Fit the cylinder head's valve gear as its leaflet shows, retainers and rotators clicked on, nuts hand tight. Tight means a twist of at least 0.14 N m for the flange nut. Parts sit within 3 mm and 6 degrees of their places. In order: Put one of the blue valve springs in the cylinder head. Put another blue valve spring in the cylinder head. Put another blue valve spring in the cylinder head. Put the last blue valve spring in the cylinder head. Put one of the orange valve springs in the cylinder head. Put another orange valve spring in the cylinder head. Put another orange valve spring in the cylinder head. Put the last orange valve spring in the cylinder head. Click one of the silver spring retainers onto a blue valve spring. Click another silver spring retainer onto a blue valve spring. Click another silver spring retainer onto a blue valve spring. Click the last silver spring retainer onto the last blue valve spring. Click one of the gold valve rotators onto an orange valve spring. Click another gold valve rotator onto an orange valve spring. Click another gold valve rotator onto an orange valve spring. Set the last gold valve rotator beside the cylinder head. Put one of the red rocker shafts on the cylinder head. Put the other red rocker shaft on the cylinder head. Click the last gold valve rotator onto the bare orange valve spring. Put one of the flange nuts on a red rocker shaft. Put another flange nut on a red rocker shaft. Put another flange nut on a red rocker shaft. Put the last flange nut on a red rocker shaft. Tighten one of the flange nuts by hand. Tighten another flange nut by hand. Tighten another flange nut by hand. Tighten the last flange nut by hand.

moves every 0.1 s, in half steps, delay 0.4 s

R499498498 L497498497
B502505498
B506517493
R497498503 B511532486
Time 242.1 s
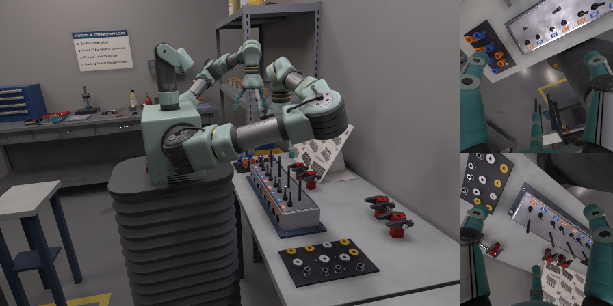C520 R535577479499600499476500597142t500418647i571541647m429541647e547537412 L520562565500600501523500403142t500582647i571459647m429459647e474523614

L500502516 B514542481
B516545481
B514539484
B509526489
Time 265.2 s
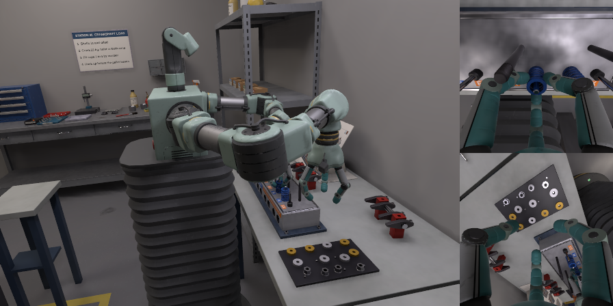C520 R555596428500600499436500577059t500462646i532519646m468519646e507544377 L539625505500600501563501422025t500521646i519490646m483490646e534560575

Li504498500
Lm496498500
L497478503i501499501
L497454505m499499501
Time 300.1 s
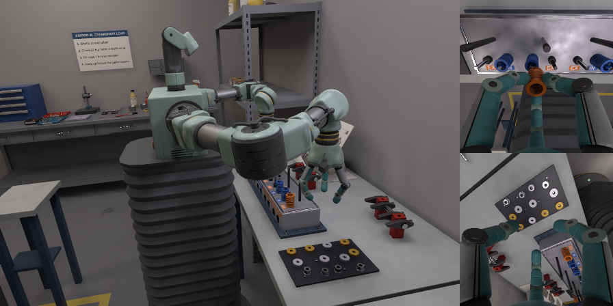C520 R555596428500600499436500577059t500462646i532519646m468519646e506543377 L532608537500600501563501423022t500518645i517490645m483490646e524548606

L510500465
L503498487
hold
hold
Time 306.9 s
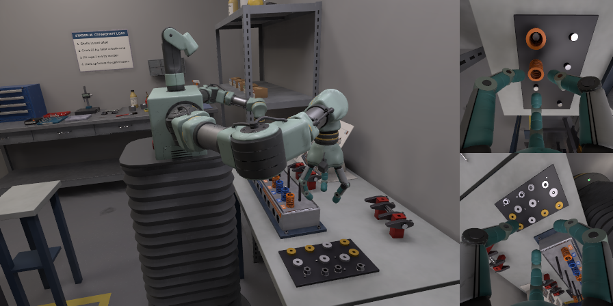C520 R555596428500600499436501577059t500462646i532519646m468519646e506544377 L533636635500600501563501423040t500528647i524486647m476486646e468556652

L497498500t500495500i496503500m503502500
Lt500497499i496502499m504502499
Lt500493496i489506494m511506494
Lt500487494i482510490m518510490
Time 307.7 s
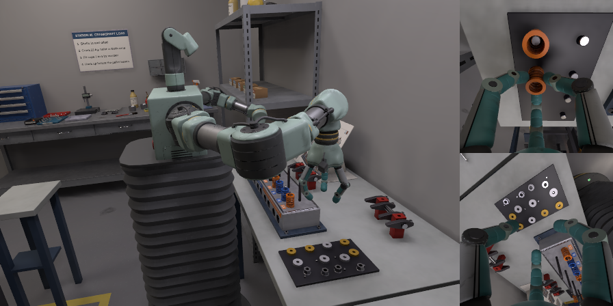C520 R555596428500600499436501577059t500462646i532519646m468519646e506544377 L534643635500600501563500423024t500520646i518490646m483490646e469559651

L497398487t500485492i479512487m521511488
L491400458
L483420423e510468499
L478442393i478512487
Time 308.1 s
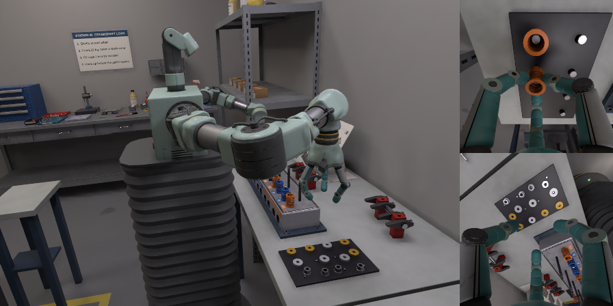C520 R555596428500600499436501577059t500462646i532519646m468519646e506544377 L533638635500600501563500423022t500519645i518490646m483491645e467556652

L476454382
L476458382
L475460383
L475460383
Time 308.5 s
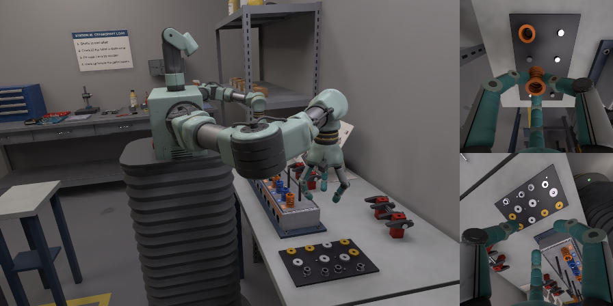C520 R555596428500600499436501577059t500462646i532519646m468519646e506544377 L532622626501600501563500423022t500518645i518490646m484491645e467550652

L476462382
L482464382
L489470381
L496476378
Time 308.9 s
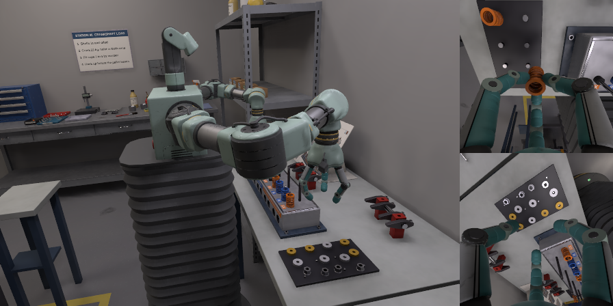C520 R555596428500600499436501577059t500462646i532519646m468519646e506544377 L528615605500600501563501423022t500518645i518490646m484491645e475548649

L502484375
L509492374
L514496376
L516498377
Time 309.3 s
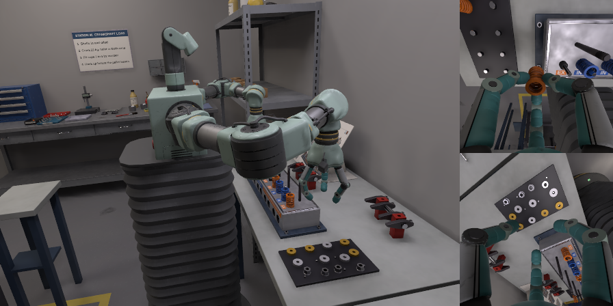C520 R555596428500600499436501577059t500462646i532519646m468519646e506544377 L526609583501600501563501423022t500518645i518490646m484491645e491547642

L518498375
L522498377
L524498386t500485493i478513486m521510488
L522500408
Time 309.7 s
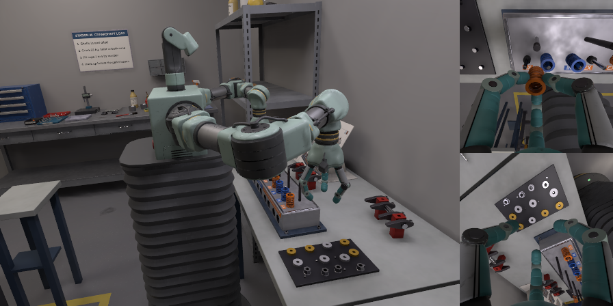C520 R555596428500600499436501577059t500462646i532519646m468519646e506544377 L528608561500600501563501423022t500518645i518490646m484491645e510548626

L517500436
L509500467
L501498489
hold
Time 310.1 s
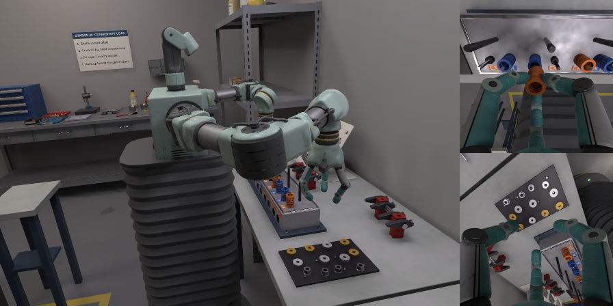C520 R555596428500600499436500577059t500462646i532519646m468519646e506544377 L532608539500600501563501423022t500518645i518490646m484491645e524549607

hold
hold
hold
hold
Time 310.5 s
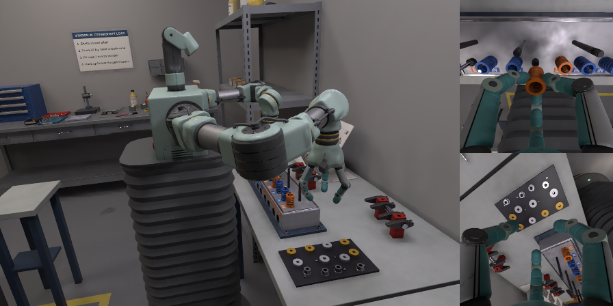C520 R555596428500600499436500577059t500462646i532519646m468519646e506543377 L534609533500600501563501423022t500519645i518491646m484491645e526549602

L497498503
L497498505
hold
hold
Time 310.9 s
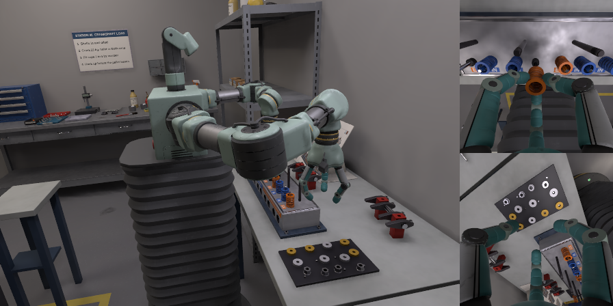C520 R555596428500600499436500577059t500462646i532519646m468519646e506543377 L534608533500600501563501423022t500519645i518491646m484491645e526549602

hold
Lt500486493i478513487m520509489
hold
L497508500
